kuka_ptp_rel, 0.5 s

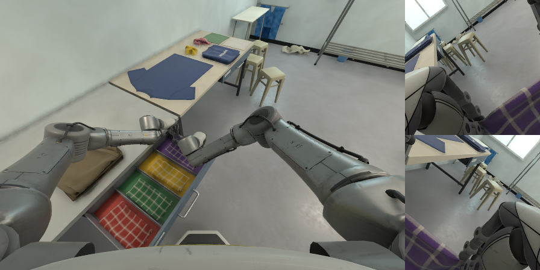R joints 69 9 -116 75 32 -75 141, 645 25 808, 14 -3 -99, 88 -45 14, 0, tips 17 39 135, 26 53 135, 6 58 136, -11 51 132. L joints 55 38 -96 65 38 -5 47, 736 170 805, 8 -11 -99, -78 60 -14, 0, tips 17 -42 135, 25 -54 136, 7 -54 137, -11 -51 132. Torso joints 860. Base. Head 0 52. Camera 133 2 1552, 62 0 -79, 0 -100 0

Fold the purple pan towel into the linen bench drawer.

R: PTP_REL {A1 -1.21, A2 -1.78, A3 -1.61, A4 -2.35, A5 -2.22, A6 -1.68, A7 1.45}
L: PTP_REL {A1 -5.17, A2 -1.07, A3 7.30, A4 -1.86, A5 -4.71, A6 0.89, A7 -2.09}
